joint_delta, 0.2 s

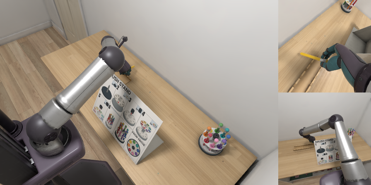R joints -2 67 52 76 104 -75 -24, 596 251 948, 16 32 -94, 16 -94 -29, 10, tips 15 35 125, 24 60 125, 6 60 125, -10 43 55, -22 41 51. Torso joints 781. Base. Camera 114 -480 1836, 39 48 -79, 78 -63 0

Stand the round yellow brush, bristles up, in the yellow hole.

R595470499534495503322490t502519492i498491497m500491496r500500500l501499501 B500500500
